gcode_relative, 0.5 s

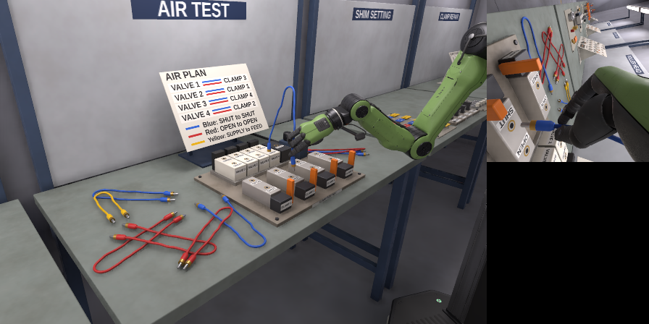R 626 -244 994, 46 -53 -71, 83 54 14, 0, tips 18 37 125, 21 56 126, 6 33 90, -10 40 107. Base. Camera 1030 623 1361, -25 -88 -39, -96 27 0

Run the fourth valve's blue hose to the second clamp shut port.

G91 G1 X0.5 Y-0.4 Z-1.9 A-2.3 B-2.1 C1.5 S0.0
